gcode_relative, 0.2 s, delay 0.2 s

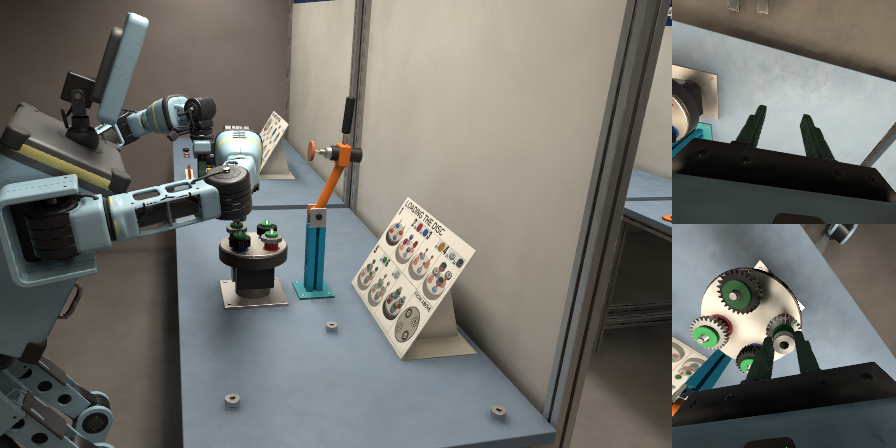R 486 62 217, 0 0 -100, -76 65 0, 29. L 445 327 254, 0 -1 -100, 13 99 -1, 48. Base. Camera 119 -1413 719, 39 86 -32, 92 -39 6

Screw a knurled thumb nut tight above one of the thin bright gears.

T1 G91 G1 X0.0 Y0.0 Z0.0 A0.0 B0.0 C-13.4 S0.0
